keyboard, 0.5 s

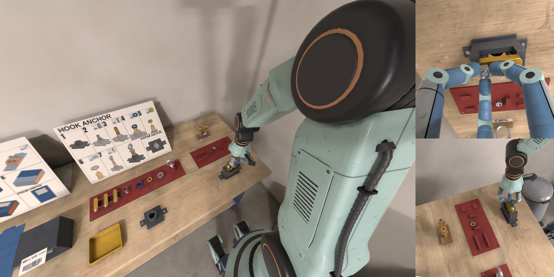R 138 578 362, 0 100 0, -99 0 15, 14, tips 0 -15 146, 13 7 145, -13 8 146. Base. Camera 675, 0 75 66, 100 0 0

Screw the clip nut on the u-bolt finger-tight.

> e60 x14
